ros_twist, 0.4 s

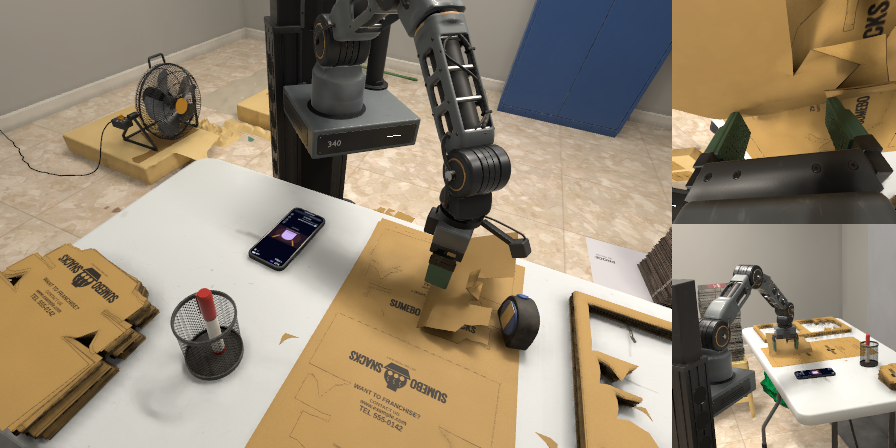R 603 5 41, 1 2 -100, 67 -74 -1, 94. Camera 946 -367 514, -68 31 -66, 35 93 7

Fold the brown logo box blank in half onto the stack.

twist: {linear: {x: 0.014, y: 0.013, z: -0.065}, angular: {x: 0.00, y: 0.00, z: 0.00}}
gripper: {position: 0.094}
